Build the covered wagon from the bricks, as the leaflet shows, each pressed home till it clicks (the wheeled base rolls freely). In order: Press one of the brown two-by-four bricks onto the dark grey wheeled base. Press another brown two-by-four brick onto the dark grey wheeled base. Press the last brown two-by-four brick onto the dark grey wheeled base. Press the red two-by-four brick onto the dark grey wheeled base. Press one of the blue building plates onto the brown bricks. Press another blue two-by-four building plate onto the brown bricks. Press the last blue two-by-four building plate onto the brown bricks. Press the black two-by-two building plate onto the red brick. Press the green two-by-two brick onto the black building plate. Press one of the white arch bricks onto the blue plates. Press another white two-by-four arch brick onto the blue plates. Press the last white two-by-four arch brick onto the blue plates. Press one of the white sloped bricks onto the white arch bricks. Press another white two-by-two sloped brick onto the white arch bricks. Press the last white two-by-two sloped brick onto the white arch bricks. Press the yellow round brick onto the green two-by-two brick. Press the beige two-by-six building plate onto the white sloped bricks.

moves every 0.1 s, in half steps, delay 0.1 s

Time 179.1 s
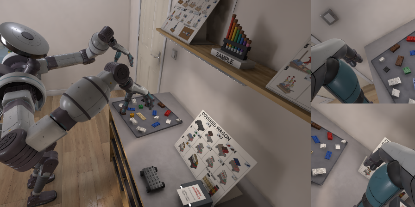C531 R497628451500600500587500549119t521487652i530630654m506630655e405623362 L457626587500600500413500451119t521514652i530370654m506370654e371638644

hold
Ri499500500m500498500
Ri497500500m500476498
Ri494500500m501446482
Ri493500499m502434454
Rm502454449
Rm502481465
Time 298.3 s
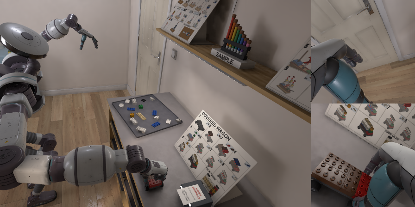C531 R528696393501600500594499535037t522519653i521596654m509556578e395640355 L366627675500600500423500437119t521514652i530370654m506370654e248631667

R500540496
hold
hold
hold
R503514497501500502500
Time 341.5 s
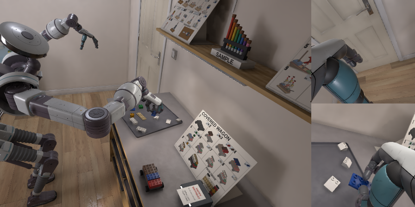C531 R524684520505600499596494471007t525539634i527576636m509556579e454634422 L366626675500600500423500437119t521514652i530370654m506370654e247630667

R499494398500526500500e473496438
R497496399499528503500e472494440
R494494398499528503500e474498446 Le503504501
R495496400498528501500e472500448
R497498399498528501500e471502451
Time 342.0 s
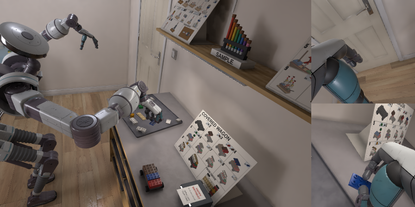C531 R523683492505600498586495449007t525539634i527576636m509556579e446634405 L366627675500600500423500437119t521514652i530370654m506370654e247631667

R498494401498530501500e472498453 Le503500501
R498498401498530501500t501505498i501495498e471500455
R498498403498528501500t501506497i501495497e471502457 Le503504501
R498496401498528501500e470500458
R497502399499528503500e467504457
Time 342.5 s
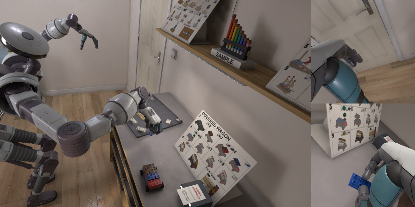C531 R522682465504600497569495428007t525539634i527576636m509556579e438634392 L366627675500600500423500437119t521514652i530370654m506370654e247631667

R499498400500526500500t500505498e468502460
R499500400498526501500i500495498e467502461
R499498400498524501500t500503499i500497499 Le503502501
R501494399500524500500m500500502e465498462
R501496397498522501500
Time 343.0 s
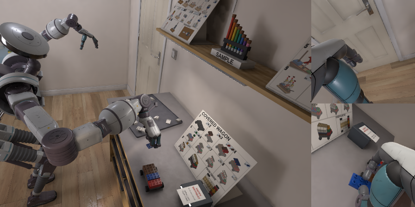C531 R522682438502600496550495414007t524539633i526576636m509556579e429636381 L366627675500600500423500437119t521514652i530370654m506370654e247631667

R504492401498520501500i501496498
R503502405498518501500t501504498
R503508416500514500500m500500499
R501516427500512500500
R500528449499508498500t500503499
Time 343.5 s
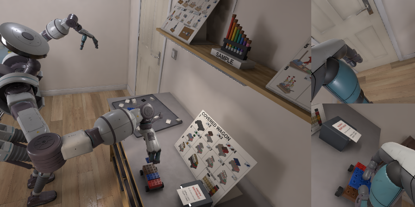C531 R523682413501600496535496406007t525539633i527576636m509556580e421636373 L366627675500600500423500437119t521514652i530370654m506370654e247631667

R502538470497504499500i500497499m500500501
R501538487m500499502
R500532496500502500500m500499503
R500520500
R500510500
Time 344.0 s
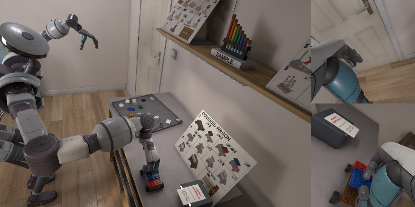C531 R523691407501600495532495405006t524539633i526576636m509555582e418638370 L366627675500600500423500437119t521514652i530370654m506370654e247631667

R500504500
R500502500
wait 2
R500502500i501496498m500500499
R499504498500498500500
R499504498498498501500
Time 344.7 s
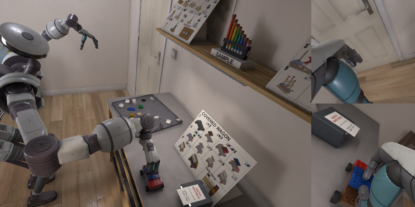C531 R523692407501600495532495405006t524539633i526576636m509555583e418638370 L366627675500600500423500437119t521514652i530370654m506370654e247631667

R499504498m500501499
R500504500
R500504500i500497499
Rm500500501
Rm500499502
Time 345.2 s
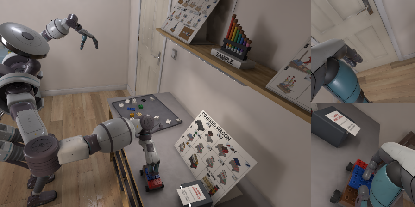C531 R523693407501600495532494406007t524539633i526576636m509556581e418638370 L366627675500600500423500437119t521514652i530370654m506370654e247631667

hold
hold
R499500498500498500500
R501500497
Ri501497498
R500502500m500500499
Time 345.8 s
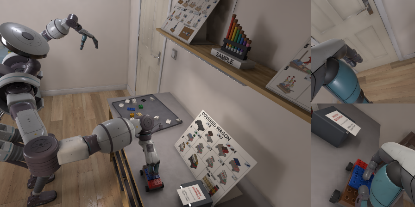C531 R523693406501600495533494406006t524539633i526576636m509555583e418638370 L366627675500600500423500437119t521514652i530370654m506370654e248631667

R500504500
R500504500
R500504500i500497499
R500504500m500500501
R500506500m500501500
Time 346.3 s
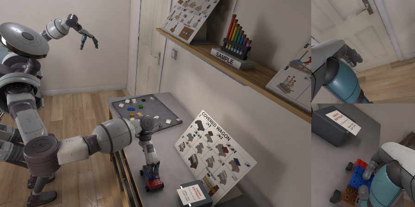C531 R523694406501600495533494406006t525539633i527576635m509555582e418638370 L366627675500600500423500437119t521514652i530370654m506370654e247631667

Rt501504498i501496498m500501499
R500500500t501505498i501495498m500501497
hold
Rm500500498
hold
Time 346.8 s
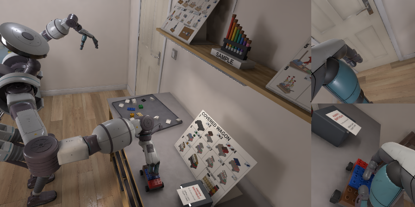C531 R523694406501600495533494406007t525539633i527576635m509556580e418638370 L366627675500600500423500437119t521514652i530370654m506370654e247631667

Rm500500499
hold
hold
R500504500
R499510498
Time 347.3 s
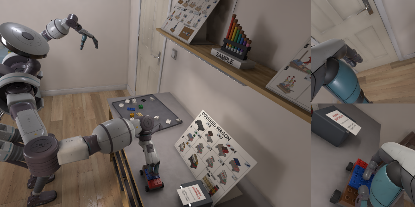C531 R523694406501600495533494406007t525539633i527576635m509556579e418638370 L366627675500600500423500437119t521514652i530370654m506370654e247631667

R499516498
R499520498i501494497
R501526497i501494498
R501528497
R501532497t500506499
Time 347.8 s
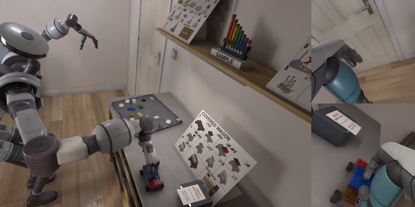C531 R523694407502600495533494406008t525538632i527576634m509556579e418638370 L366627675500600500423500437119t521514652i530370654m506370654e247631667

R501534497
hold
R500536496
hold
R501538497
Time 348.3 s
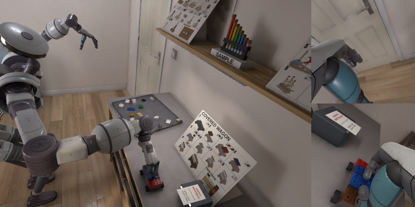C531 R523694406503600494533494406008t525538632i527576633m509556579e417639370 L366627675500600500423500437119t521514652i530370654m506370654e247631667

R501538497
hold
hold
hold
R501540497
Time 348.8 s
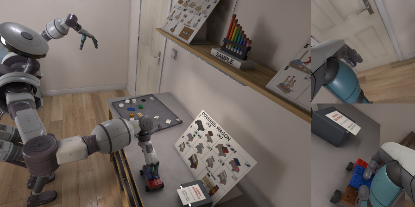C531 R523694407503600494533493406008t525538632i527576633m509556579e417639370 L365627675500600500423500437119t521514652i530370654m506370654e247631667

hold
hold
hold
R503514497501500504500
R500516496
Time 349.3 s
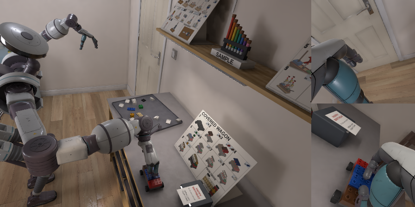C531 R523694407504600494533493406008t525538632i527576633m509556579e418639370 L365627675500600500423500437119t521514652i530370654m506370654e247631667

R500512496501500504500
R499504498
R499498498
R499494498
Ri501496498
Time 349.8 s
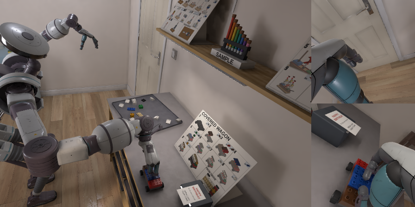C531 R523694406502600494533494406007t525538634i527575635m509556579e417639370 L366627675500600500423500437119t521514652i530370654m506370654e248631667

Rt500504498i500497499
Rt500503498i500498499m500500502
Rm500499503
Rt500503499
Rt500501500i500499500m500500499
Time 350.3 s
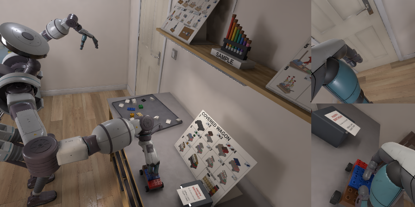C531 R523693406502600495533494406007t524538634i526576635m509555581e417638370 L366626675500600500423500437119t521514652i530370654m506370654e248631667

Rt500499500i500501500
Rm500501498
Rt500498500
Rt500497500i499504500m500499505
Rt500498500m500498509
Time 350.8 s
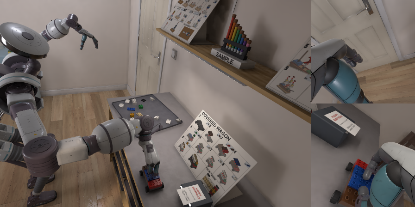C531 R523693406502600495533494406009t524537634i526577635m509556580e417638370 L366627675500600500423500437119t521514652i530370654m506370654e247631667

Rm500498509
Ri500501500m500500507
Rm500501504
Rm500501503
hold
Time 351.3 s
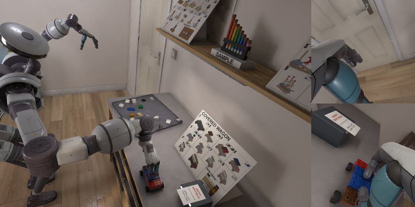C531 R523693406502600495533494406012t524535634i526580635m509554592e417638370 L366627675500600500423500437119t521514652i530370654m506370654e247631667

hold
R501496502
R501494502
R500494500
R500496500t500502500i500498500
R499498503t500505500i500495500
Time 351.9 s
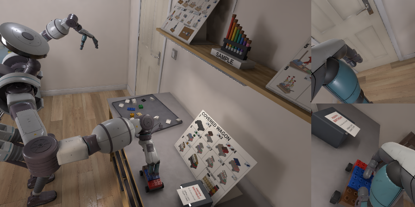C531 R523692406502600495533494406012t524535634i526580635m509554593e417638370 L366627675500600500423500437119t521514652i530370654m506370654e247631667

R500498504i501495500
R500500504i501495500
Rt500502500i501495500
R499500503502500499500t500502500i500495500
Rt500503500
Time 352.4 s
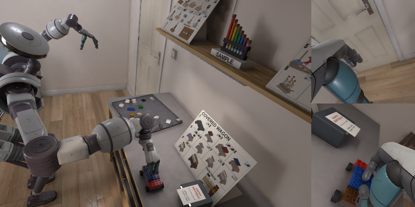C531 R523692407502600495533494406003t524541634i527572636m509554593e418638370 L366627675500600500423500437119t521514652i530370654m506370654e247631667

Rt500504500
Rt500505500
Rt500501499i500498499m500500499
Rt500501499i500500499m500500501
Rt500501500i500501500m500500501
R499506498i500501501
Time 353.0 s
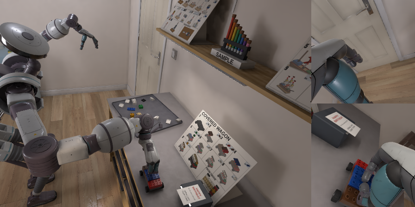C531 R523692407502600495533495406000t524545633i527569635m509554592e417638370 L366627675500600500423500437119t521514652i530370654m506370654e247631667

R501512497t500501500
R502514499
R501516502
R502520499
R502524499
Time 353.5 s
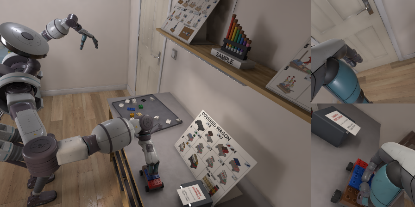C531 R522693407502600495533495406000t524546633i528569634m509554593e417639370 L366626675500600500423500437119t521514652i530370654m506370654e247631667

R502526499i499502502
R502528499i499500501m500500499
R503530497t500500501i500500501m500500496
R503532497
Rm500500496
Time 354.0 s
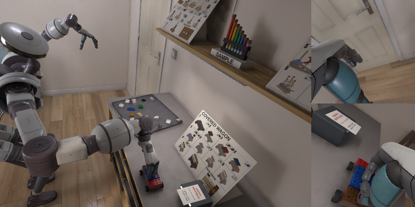C531 R522694407503600496533495406000t524547631i528569633m509555592e417639370 L366627675500600500423500437119t521514652i530370654m506370654e247631667

R502534499m500500496
R502536499
hold
R503536497
R503538497500498504500
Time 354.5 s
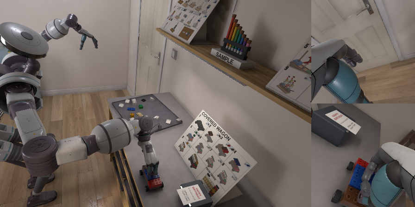C531 R522694407504600496532495406000t524549630i528569632m509555586e417639370 L365627675500600500423500437119t521514652i530370654m506370654e247631667

hold
hold
hold
R506516498501500502500
R504522499499500503500
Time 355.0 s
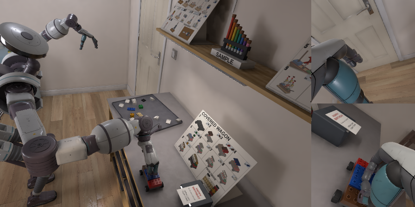C531 R522694407503600495533495406000t524549630i528569632m509555586e417639370 L365627675500600500423500437119t521514652i530370654m506370654e247631667

R504512499499498503500
R503494501m500500499
R503470501
R502450506t500499501i499502501m500500507
R498444529500502500500
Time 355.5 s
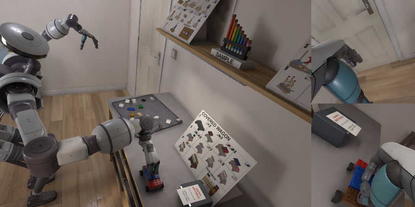C531 R523692407502600495534495406000t524548633i528569635m509555585e417639370 L367627675500600500423500437119t521514652i530370654m506370654e248631667

R499512498500500500500
Rt500499500
hold
hold
R498500501
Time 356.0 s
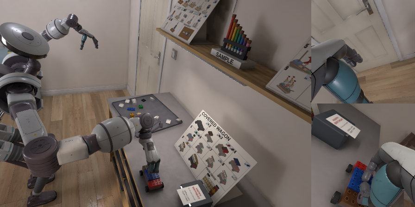C531 R523690407502600495534495406000t524547633i527571635m509554593e417639370 L367626674500600500423500437119t521514652i530370654m506370654e247631667

R498498501t500497500i499503500
R500494500t500493500i499506500
R500486500t500491500i499508500
R500474500
R499468509
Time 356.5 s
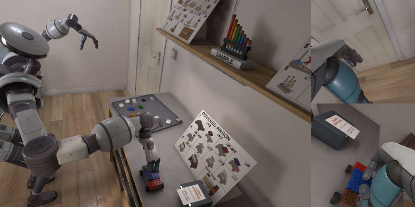C531 R523689407502600495534495406005t524540633i526576635m509555593e417639370 L366626675500600500423500437119t521514652i530370654m506370654e247631667

R498470529
R498480552500502500500
R497492573
R499502590500504500500
R497506597e550500550
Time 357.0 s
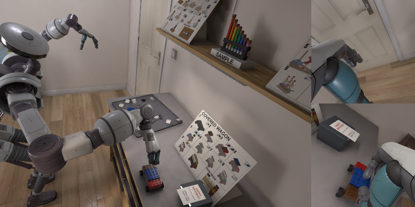C531 R522682417503600496533495406010t524537633i526579635m509555593e422638374 L366626675500600500423500437119t521514652i530370654m506370654e247631667

R497506601499504503500e552498553
R496504599501506502500e550486556
R495506598500506500500e546470556
R491502597500504500500e542452555
R483502598501504502500e541450559 Le497500499
